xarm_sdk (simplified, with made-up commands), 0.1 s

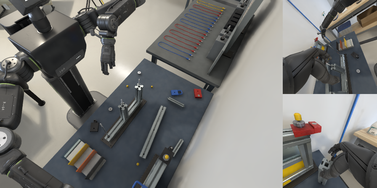R 701 -480 185, 42 27 -87, 52 -85 -1, 58, tips 13 4 105, 20 75 105, 5 75 105, -9 34 56, -18 33 51. L 354 55 392, 0 0 -100, -49 87 0, 54, tips 13 -6 105, 20 -73 105, 6 -73 105, -9 -34 55, -18 -33 50. Base. Camera 752 -269 965, -26 44 -86, 83 55 2
right.set_servo_cartesian([701.1, -479.9, 185.0, -179.4, -29.8, 31.1])
right.set_gripper_position(610)
right.move_thumb(12.8, 4.3, 104.6)
right.move_index(19.9, 74.9, 105.1)
right.move_middle(5.4, 74.6, 105.2)
right.move_ring(-8.5, 34.0, 55.8)
right.move_little(-18.0, 32.9, 50.6)
left.set_servo_cartesian([354.1, 55.2, 392.0, -179.9, 0.2, -150.7])
left.set_gripper_position(573)
left.move_thumb(12.7, -5.7, 104.6)
left.move_index(20.2, -72.7, 105.3)
left.move_middle(5.7, -72.6, 105.4)
left.move_ring(-8.5, -33.8, 55.4)
left.move_little(-18.0, -33.1, 50.1)
base.move(0.0, 0.0, 0.0)

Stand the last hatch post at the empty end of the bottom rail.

right.set_servo_cartesian([703.2, -481.0, 184.2, -180.0, -29.9, 30.4])
right.set_gripper_position(611)
right.move_thumb(12.9, 4.2, 104.6)
right.move_index(19.9, 75.0, 105.1)
right.move_middle(5.4, 74.7, 105.3)
right.move_ring(-8.6, 34.1, 55.8)
right.move_little(-17.7, 32.9, 50.7)
left.set_servo_cartesian([353.6, 55.4, 392.1, -179.9, 0.2, -150.7])
left.set_gripper_position(574)
left.move_thumb(12.5, -5.5, 104.6)
left.move_index(20.2, -71.9, 105.3)
left.move_middle(5.7, -72.2, 105.4)
left.move_little(-17.8, -33.2, 50.1)
